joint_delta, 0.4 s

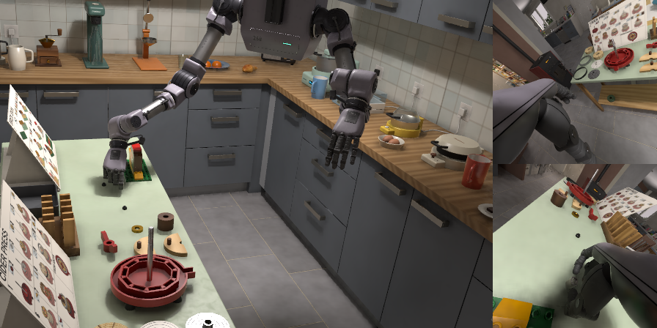R joints 25 13 52 39 -50 -49, 570 -339 846, 0 0 -100, 88 47 0, 15, tips 15 25 108, 23 67 110, 5 43 74, -11 40 66, -27 37 60. L joints 31 27 97 27 -90 3, 593 425 1179, 0 0 -100, -100 0 0, 96, tips 15 12 123, 26 -105 124, 5 -106 125, -16 -106 122, -40 -102 103. Torso joints 794. Base. Camera 1973 705 1730, -85 -34 -40, -41 91 10

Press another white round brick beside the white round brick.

R500499501498500501492t500505500i500492499m500500500r500500500l499500499 Lt500500500 B500500500
